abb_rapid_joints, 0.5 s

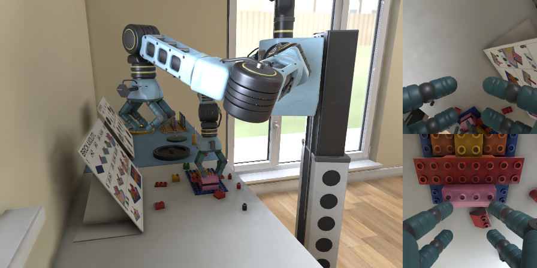R joints 65 22 -101 114 -119 75 78, 288 19 80, -4 13 -99, -95 -32 0, 37, tips 18 -26 131, 19 28 131, -19 28 132, -19 -28 132. L joints 63 71 -46 112 -92 109 18, 423 340 318, 0 1 -100, 94 -34 0, 22, tips 19 19 109, 19 -19 109, -19 -19 109, -19 19 109. Torso joints 713. Base. Camera 211 1041 511, 10 -96 -27, -99 -10 -1
T_ROB_R: MoveAbsJ [64.6,21.6,-100.7,114.2,-118.5,74.8,77.8], vmax, fine, tool0;
T_ROB_R: g_MoveTo 37.3;
T_ROB_R: Set_thumb [18.5,-25.6,131.4];
T_ROB_R: Set_index [18.6,28.0,131.5];
T_ROB_R: Set_middle [-18.6,27.9,131.5];
T_ROB_R: Set_ring [-18.6,-28.3,131.7];
T_ROB_L: MoveAbsJ [62.6,71.3,-46.4,112.3,-91.9,109.4,17.6], vmax, fine, tool0;
T_ROB_L: g_MoveTo 22.1;
T_ROB_L: Set_thumb [18.5,19.1,109.2];
T_ROB_L: Set_index [18.6,-19.2,109.1];
T_ROB_L: Set_middle [-18.6,-19.1,108.9];
T_ROB_L: Set_ring [-18.6,19.4,109.3];
Set_torso [713.1];
Set_base [0.0,0.0,0.0];

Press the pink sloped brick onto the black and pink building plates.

T_ROB_R: MoveAbsJ [63.4,21.3,-101.7,112.3,-119.9,73.2,77.0], vmax, fine, tool0;
T_ROB_R: g_MoveTo 11.0;
T_ROB_R: Set_thumb [18.5,-11.9,129.4];
T_ROB_R: Set_index [18.6,11.1,128.3];
T_ROB_R: Set_middle [-18.6,10.7,128.0];
T_ROB_R: Set_ring [-18.6,-10.5,128.2];
T_ROB_L: MoveAbsJ [62.7,71.2,-46.5,112.0,-92.0,109.4,17.4], vmax, fine, tool0;
T_ROB_L: g_MoveTo 22.3;
T_ROB_L: Set_thumb [18.5,18.8,109.1];
T_ROB_L: Set_index [18.6,-19.5,109.2];
T_ROB_L: Set_middle [-18.6,-19.4,109.1];
T_ROB_L: Set_ring [-18.6,19.4,109.4];
Set_base [0.1,0.1,0.0];
